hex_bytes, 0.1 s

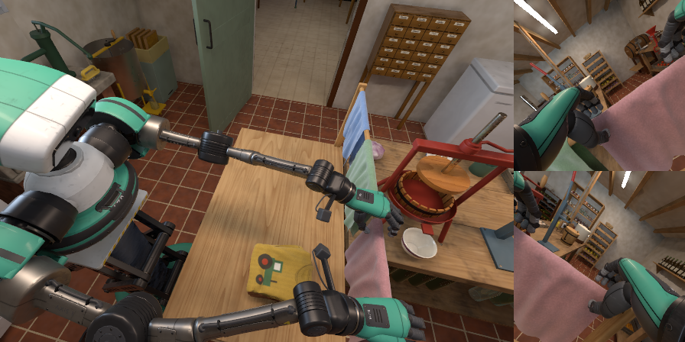R 300 557 83, 50 86 -1, 86 -50 -10, 40, tips 15 20 125, 21 74 126, 4 74 125, -13 75 122, -28 77 109. L 344 557 279, 46 86 -21, -82 50 28, 40, tips 15 -20 124, 21 -75 125, 4 -75 125, -13 -75 121, -28 -76 109. Base. Camera 1732, 4 76 64, 100 -5 0

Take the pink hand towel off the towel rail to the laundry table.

800800800800800800AF880080C8018007EB8008007ED8008007ED8008007ED800800800800800800800A62800800800800813800800813800800811800800813800800800800
